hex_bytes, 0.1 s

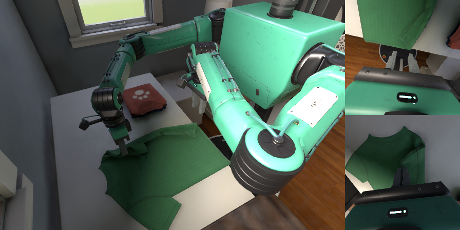R -176 573 442, 11 98 -19, -49 22 85, 4. L 97 476 571, 1 100 0, -50 1 87, 33. Base. Camera 628, 0 67 74, 100 0 0

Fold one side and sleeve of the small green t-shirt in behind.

8007ED8327E47F5803F3B800800800800800800B21800800800
